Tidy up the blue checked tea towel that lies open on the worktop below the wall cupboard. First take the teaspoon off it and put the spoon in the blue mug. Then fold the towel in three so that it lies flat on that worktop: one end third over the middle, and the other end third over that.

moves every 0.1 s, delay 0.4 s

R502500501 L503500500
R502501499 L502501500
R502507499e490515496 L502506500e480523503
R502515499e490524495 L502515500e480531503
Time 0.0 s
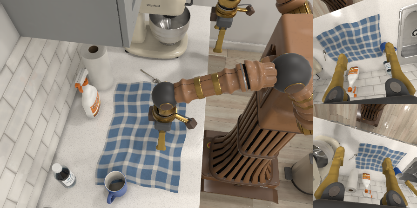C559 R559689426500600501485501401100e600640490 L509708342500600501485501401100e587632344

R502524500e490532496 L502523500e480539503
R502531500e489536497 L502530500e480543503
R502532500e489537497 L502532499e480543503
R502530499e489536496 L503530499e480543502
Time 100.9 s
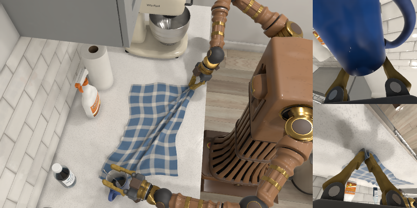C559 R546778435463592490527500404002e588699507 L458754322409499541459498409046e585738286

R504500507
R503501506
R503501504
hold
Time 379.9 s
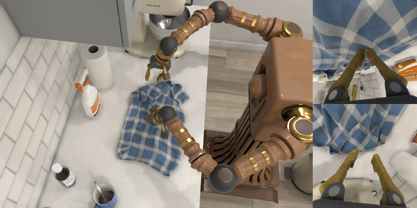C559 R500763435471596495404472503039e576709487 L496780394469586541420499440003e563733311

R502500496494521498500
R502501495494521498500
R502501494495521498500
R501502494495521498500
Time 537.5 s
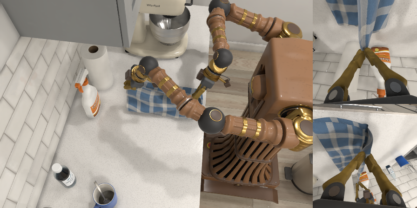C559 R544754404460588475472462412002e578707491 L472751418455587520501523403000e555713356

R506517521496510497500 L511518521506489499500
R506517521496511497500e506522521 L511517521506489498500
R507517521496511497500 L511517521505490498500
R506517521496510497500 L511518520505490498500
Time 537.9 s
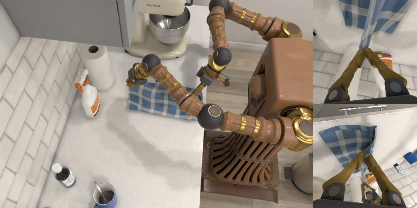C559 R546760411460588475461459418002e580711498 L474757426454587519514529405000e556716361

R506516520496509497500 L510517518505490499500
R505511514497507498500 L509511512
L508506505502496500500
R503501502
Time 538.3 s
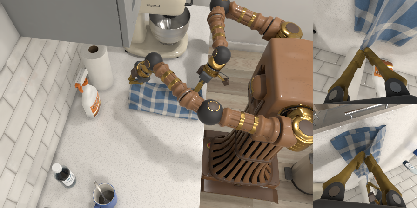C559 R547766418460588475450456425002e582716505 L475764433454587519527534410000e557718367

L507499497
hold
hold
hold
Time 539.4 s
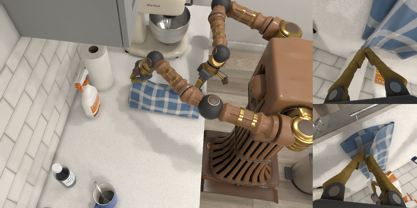C559 R549770424460588476443455432002e585719510 L476769439453586518535537414000e558721374

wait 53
R503506505499503500500 L508505502502497500500
R504513510497506499500 L510512508504493499500
R505518513497508498500 L511517511504491499500
R505518512497508498500 L511518510504491499500
R505515508497507498500 L511516505503493499500
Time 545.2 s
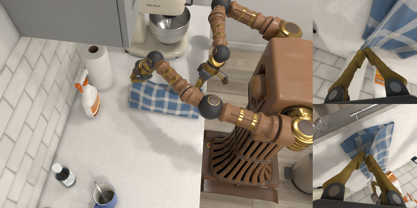C559 R549770424460588476443455432002e585719510 L476769439453586518535537414000e558721374

R504511505 L511512502503495500500
R503507503499503499500 L510507499
hold
hold
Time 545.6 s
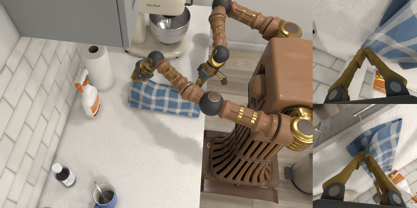C559 R549776428459588476436454438002e587723514 L477774444453586518544540420000e560724379

hold
L509498496500500500500
hold
hold
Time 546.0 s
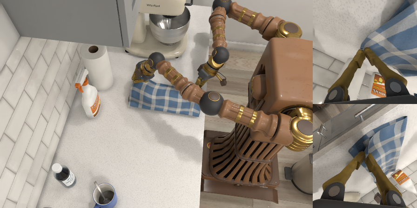C559 R550778429459588476434454441002e588725515 L478777445452586518546542422000e560725380

hold
hold
hold
R502499498
L508498494
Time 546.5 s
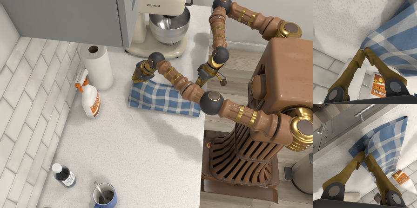C559 R550778429459588476434454441002e588725515 L478777445452586518546541422000e560726381

hold
hold
hold
hold
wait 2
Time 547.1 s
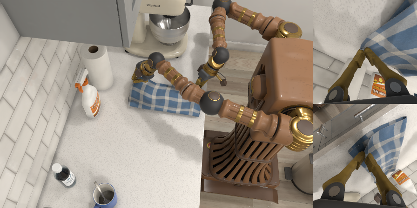C559 R550778429459588476434454441002e587725515 L478777445453586518546541422000e560726381

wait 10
R501499499500500500514 L509498496500500500507
R501498498500500500508 L510498496500500500510
hold
R501497499
hold
hold
hold
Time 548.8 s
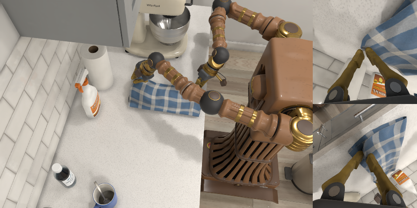C559 R550778428459588476434454441010e587725515 L477777445453586517547541422010e561726381

hold
hold
R503498500500500500506 L509497495501500501500
R505497502500500500508 L509495494
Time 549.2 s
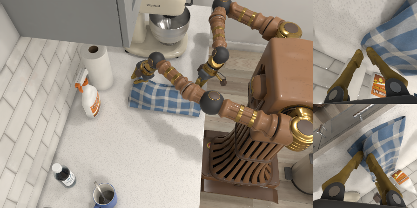C559 R550777428459588476434454441010e587724515 L478777445453586517546541422010e561725381

R508496504 L509492494
R510497506 L509490495
R512496508e507505509 L509488495e504506512
R513495510 L509486495500500500504
R514490510 L510483493
R514485509500500500504 L510480493500500501506
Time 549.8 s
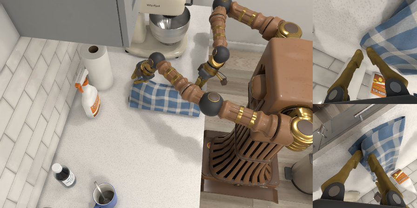C559 R550777429459588476434453441018e588724515 L478776444452586518546542422010e560725379

R513479507 L511478492
R511475505500500500506 L510478491500500501504
R508474503 L509480491
R505476502 L508484491
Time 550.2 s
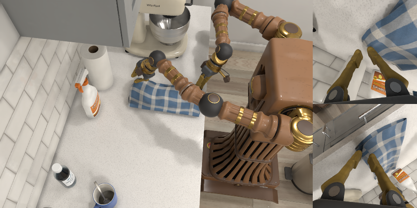C559 R554775432459588476434453441018e591724519 L479773444452586518546542422014e559724377

R503483501 L507489493
hold
hold
hold
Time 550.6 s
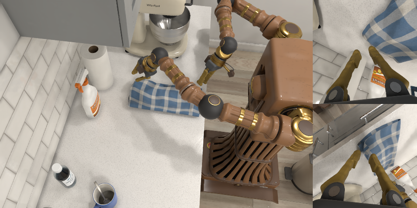C559 R557768434459588476434453441024e593719521 L480766442451586518546542422022e558719373

hold
hold
hold
L505499499
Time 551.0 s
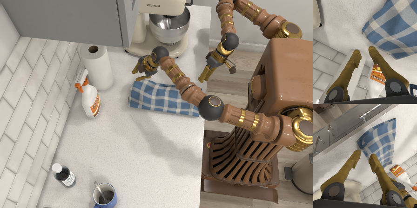C559 R558764435459588476434453441024e594716522 L481763441451586518546542422022e557718371

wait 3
L504497495500500500504
L504494492
R502499498501500499500 L504490487499500501500
R502499498502500499503 L505487484498500501500
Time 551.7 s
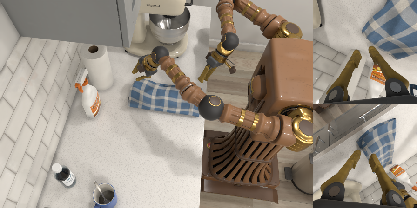C559 R557764435459588476434453441024e594716522 L481763441452586518546542422022e558718371

R501499498502500499503 L506484480497500501500e499501500
R501500498502500499495 L506481476496500501504e499500496
R500500498503500499500 L505480471495500501500
R500500498503499498500 L504480467494500502504
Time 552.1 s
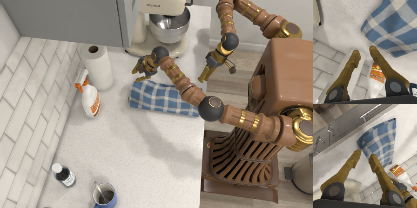C559 R557764435460588476434454441024e594716521 L481762439451586517546542422026e557717369

R499500497504499498500 L505481461494499502500
R498500497504499498500 L506484456493499502506
R498500497505500498500e490504489 L506485452493499502500e499497474
R498500497505500498497 L506486448493499502506e499499472
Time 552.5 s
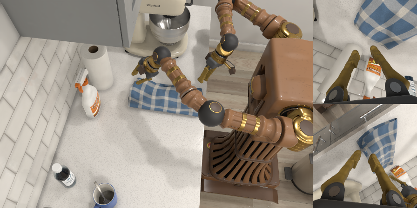C559 R557764434461590479433456440022e593715520 L481756431450586513545539420033e556714363

R498500497506500497500 L507485446492500503500e501499470
R498500496506499497500 L507486444492500503506e503498469
R497501495507499497500 L507488442492499503500e504499469
R496501494508499496496 L506489441492499502507e505499469
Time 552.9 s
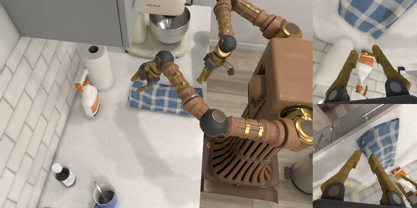C559 R556764434463591483433461437021e591714517 L482751417447585506545534417043e556709351

R495502493508499496500 L505491441491499502500e505501471
R495503492508499496500 L504493441491499502506e506502472
R495504492508499496500 L502495442492499502500e507504474
R495504491508500496497 L500497443492499502507e507505476
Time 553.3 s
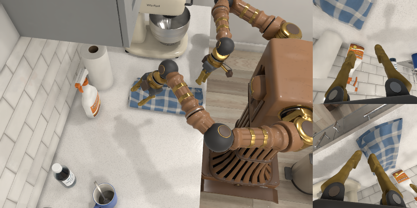C559 R555765433467594489432468434016e588713513 L484746398444583499544529415055e558706337

R495504492508500496500 L497498444492499502500e506506479
R495504492507499497500 L496499445492499502508e506507482
R495505494507499497500 L495500445492499502500e506508483
R495505494507499497497 L495500444492499503507e507509483
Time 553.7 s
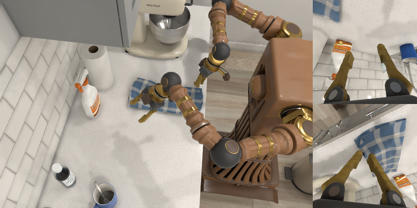C559 R552766431472596497431478431012e584711506 L484744379442581491544522413068e561705323

R495504494507500497500 L496501443492500503500e507509483
R495505494507499497500 L496502443492500503507e507509484
R495505494506499497500 L496503445492499502500e506510487
R495506494506499497500 L496503447492499502504
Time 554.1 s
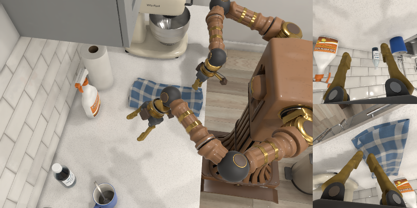C559 R550768428476597506431487429009e580711499 L482744361440578484544515412083e566706312

R496507495505500498500 L496503449493499502500
R497507495505500498503 L495503451494500502500
R498507496504500498503 L495503454495500502500
R499507497503499498503 L495504458
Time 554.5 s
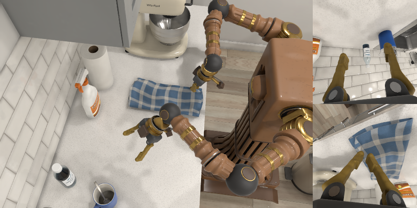C559 R548769427479597513431495427008e578710493 L480745343438575477544509411097e571708303

R499508498502500499497 L494506463497499501500
R500508498502500500500 L491508467e492511505
R500508499 L488510472
R501508499501500500500 L487512477
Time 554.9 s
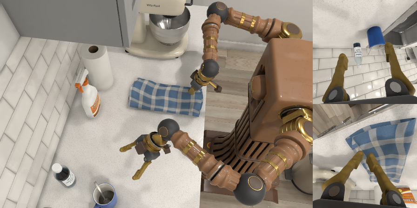C559 R546772425482597518431501427011e576711487 L477747327436571472544504410098e576709296

R501507499 L488512482
R501506499 L489510487
R502504500 L491508490
R502503500 L494506493
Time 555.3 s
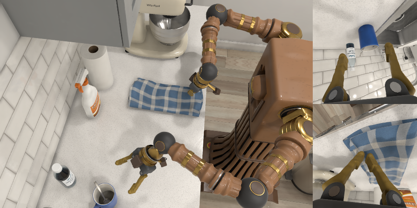C559 R545775425483596520431503427006e575712485 L473750316436571470545502410098e578712293

R502502500 L498504495
R502501500
hold
hold
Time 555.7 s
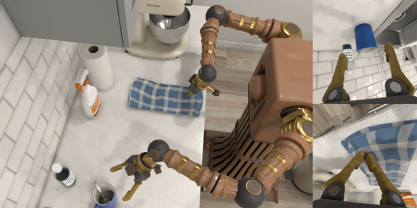C559 R545777425483596520431503427006e575713485 L469753311436571470545502410098e576714294

hold
hold
hold
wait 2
R502503500 L503499500
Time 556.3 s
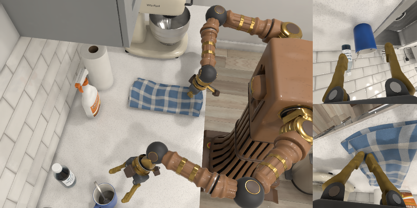C559 R545777425483596520431503427006e575714485 L468754311436570470545502410098e576714295

R502507500
R502509499
R502509499500500500507
R503505500
R504502502500500500511
R505503504
R506504504500500499509
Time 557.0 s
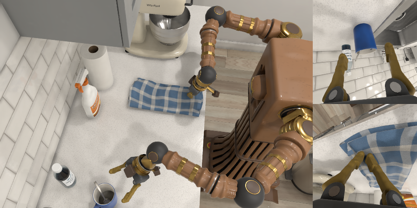C559 R545780425483596520431503427006e575715485 L468754311436570470545502411098e576714295

R506504505
R506504505501500499509
R506504505
R506504505501500500509
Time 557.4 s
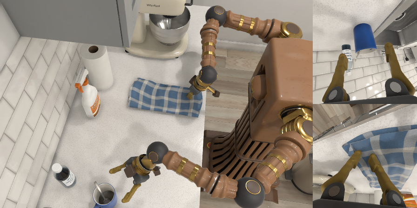C559 R546780425482596520431503427023e575715486 L469754310436570470545502411098e576714295

R506504505
R506504505501500499508
R506504505
R506504506501500499509
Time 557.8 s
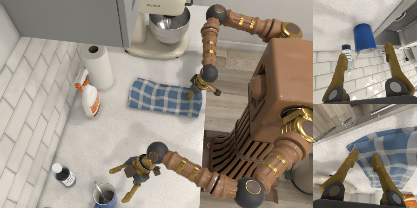C559 R547780427482596520431502427039e575715487 L469754311436570470545502410098e576714295

R507504506
R506504505501499499509
R506504505
R506504504
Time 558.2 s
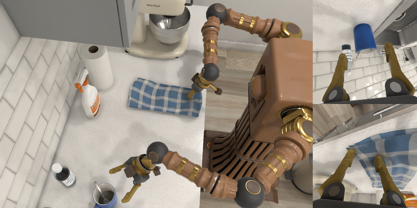C559 R549780428482596520431502427055e576714489 L469754311436570470545502410098e576714295

hold
hold
hold
hold
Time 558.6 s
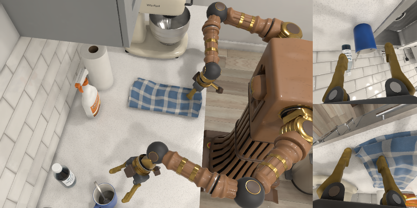C559 R550780430482596519432502427069e576714491 L469754311436570470545502410098e576714295

R503501502 L501500500
R503499502
R502495501 L500501499
R502490501 L499502498
R502483500 L498503497
R503477501500499500505e501496502 L497504497
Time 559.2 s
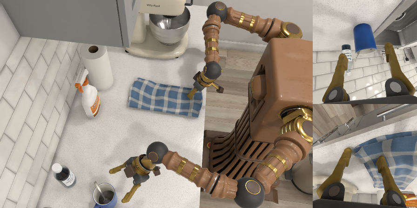C559 R551780430482596519432502427069e577714491 L468754310436570470545502411098e576714295

R504471504500497500500e503494506 L496505497
R506469507500495500508 L495505496
R507469509500494500500 L495506496
R508471509500493500504 L495506496
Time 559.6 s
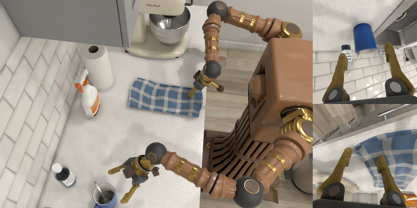C559 R551777431483596520432503427068e577712491 L467755310436570470545502411098e576714295

R509473511500492500500 L494506496
R510475512499492500504 L494506496
R511477515499491500500 L495506496
R511479516499491500504 L495506497
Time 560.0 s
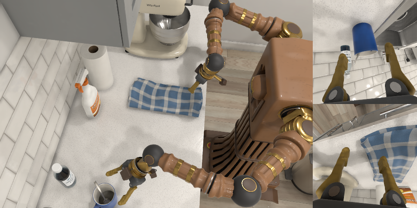C559 R552768432482596519435503424078e579708494 L465757309436571470545502411098e574715296

R512481516500491501500 L496506497
R512482516500491501503 L496506496
R512482516500491500500 L496506496
R512483516500491500503 L495506497
